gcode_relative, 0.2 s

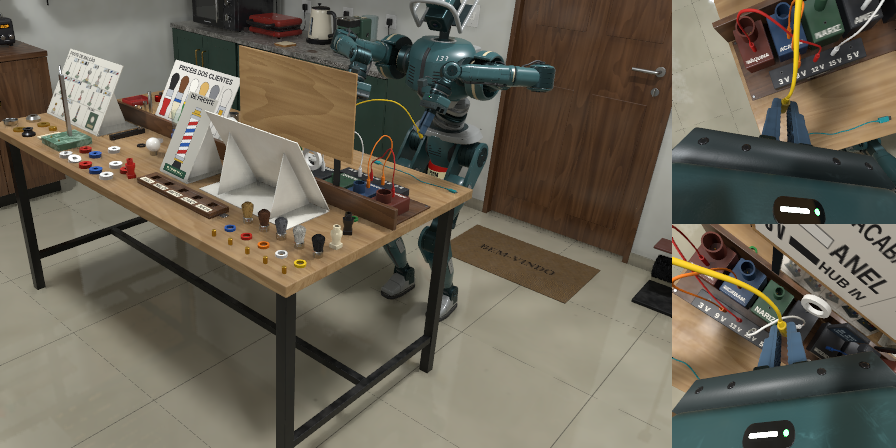R 634 36 250, 49 18 -85, 69 -68 25, 10. L 509 255 229, 47 -10 -87, -50 -85 -17, 10. Base. Camera 2213 1364 872, -68 -58 -44, -67 75 4

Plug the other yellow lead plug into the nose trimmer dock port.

T1 G91 G1 X9.9 Y11.6 Z0.0 A6.0 B-2.6 C-5.1 S0.0
T2 G91 G1 X9.2 Y-1.7 Z-0.6 A-4.4 B-4.4 C3.3 S0.0
